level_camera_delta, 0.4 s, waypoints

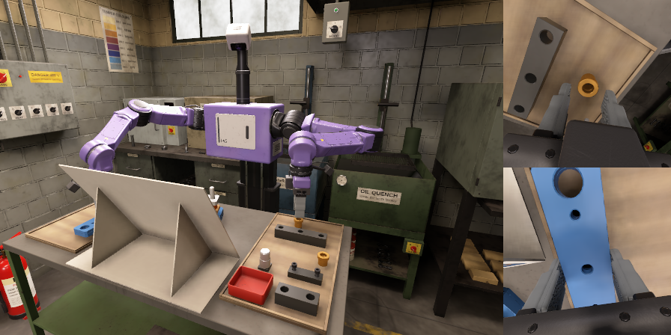R -477 414 787, 0 100 1, -93 0 38, 56. L 150 385 757, 0 100 0, 8 0 100, 42. Base. Camera 453, 0 30 95, 100 1 0

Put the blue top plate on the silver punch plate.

R565399551500548501490 L501499501500500500500 B500500500
